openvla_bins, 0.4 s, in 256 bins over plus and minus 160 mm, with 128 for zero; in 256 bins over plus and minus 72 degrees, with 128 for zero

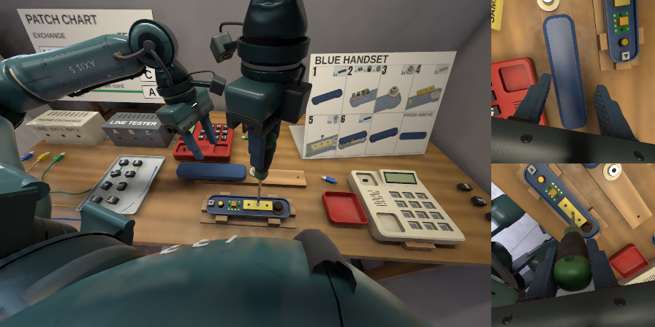R 29 -17 267, 2 68 73, 55 -62 56, 32. L -98 -41 400, 23 73 65, -42 67 -61, 50. Base. Head 21 48. Camera 396, 0 -67 -74

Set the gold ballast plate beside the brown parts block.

128 129 128 129 190 196 0 128 128 128 128 128 128 117 128 128 128 128 128
